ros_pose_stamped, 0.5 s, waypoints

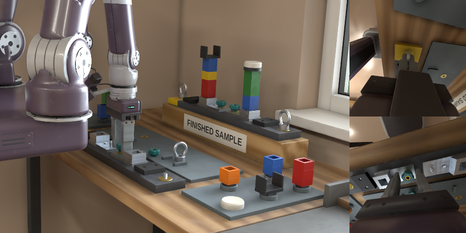R 303 -16 49, 0 0 -100, 7 100 0, 42. L 308 251 60, 0 0 -100, 100 -6 0, 8. Base. Camera -398 -1258 448, 56 80 -22, 83 -56 4
right_pose: {position: {x: 0.3031, y: -0.0160, z: 0.0492}, orientation: {x: 0.033, y: 0.999, z: 0.000, w: 0.002}}
right_gripper: {position: 0.0419}
left_pose: {position: {x: 0.3084, y: 0.2510, z: 0.0602}, orientation: {x: -0.729, y: -0.684, z: -0.001, w: 0.001}}
left_gripper: {position: 0.0077}
base: {forward: 0.0000, left: 0.0000, turn_left: 0.000}

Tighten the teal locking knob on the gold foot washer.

right_pose: {position: {x: 0.3032, y: -0.0162, z: 0.0485}, orientation: {x: -0.059, y: 0.998, z: 0.000, w: 0.001}}
right_gripper: {position: 0.0000}
left_pose: {position: {x: 0.3090, y: 0.2516, z: 0.0604}, orientation: {x: -0.983, y: -0.185, z: -0.001, w: 0.000}}
left_gripper: {position: 0.0000}
base: {forward: 0.0001, left: 0.0001, turn_left: 0.000}
